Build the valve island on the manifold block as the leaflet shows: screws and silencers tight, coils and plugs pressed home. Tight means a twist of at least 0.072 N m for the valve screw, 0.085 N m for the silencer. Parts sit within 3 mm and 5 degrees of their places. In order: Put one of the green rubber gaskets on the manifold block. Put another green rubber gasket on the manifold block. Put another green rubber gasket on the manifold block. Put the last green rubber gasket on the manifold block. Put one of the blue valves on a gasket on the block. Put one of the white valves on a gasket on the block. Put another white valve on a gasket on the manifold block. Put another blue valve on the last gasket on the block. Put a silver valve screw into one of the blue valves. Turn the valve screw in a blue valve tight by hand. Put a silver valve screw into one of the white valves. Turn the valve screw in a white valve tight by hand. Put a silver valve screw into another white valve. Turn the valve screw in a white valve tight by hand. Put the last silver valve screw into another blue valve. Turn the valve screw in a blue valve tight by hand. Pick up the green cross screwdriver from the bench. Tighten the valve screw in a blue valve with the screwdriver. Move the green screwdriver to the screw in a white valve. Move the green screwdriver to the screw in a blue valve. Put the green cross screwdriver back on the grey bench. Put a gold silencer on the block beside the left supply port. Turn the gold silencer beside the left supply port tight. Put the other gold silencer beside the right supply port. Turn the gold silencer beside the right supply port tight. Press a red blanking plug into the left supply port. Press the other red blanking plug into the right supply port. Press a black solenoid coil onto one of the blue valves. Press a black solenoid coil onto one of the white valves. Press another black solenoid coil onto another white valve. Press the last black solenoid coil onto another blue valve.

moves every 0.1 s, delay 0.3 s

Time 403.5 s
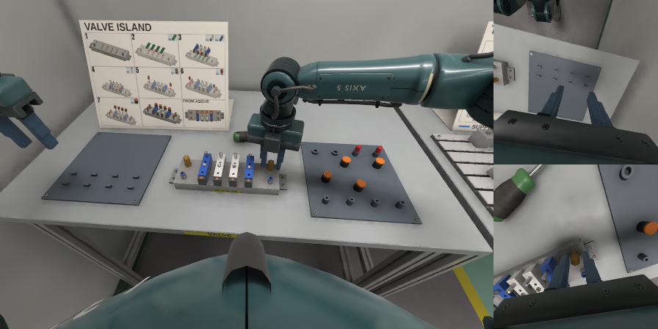C548 R517598338501600501599500483026e584532309 L399572327500600500400500507045e370527257 E500548

R500500500500449500500
R500500500500449500500
R500500500500448500500
R500500500500449500500e500500500
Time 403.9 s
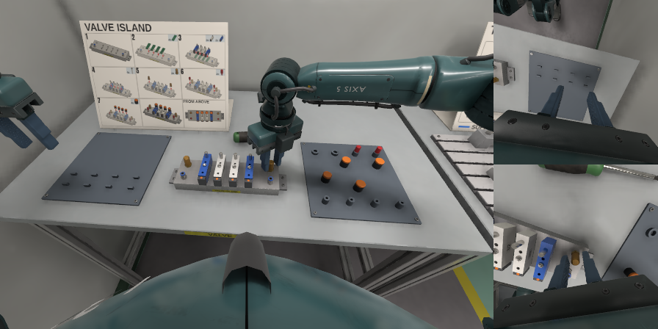C548 R518599338501600501582499557026e584533309 L399573327500600500400500507045e370527257 E500548

R500500500500449500500
R500500500500448500500
R500500500500448500500
R500500500500448500500
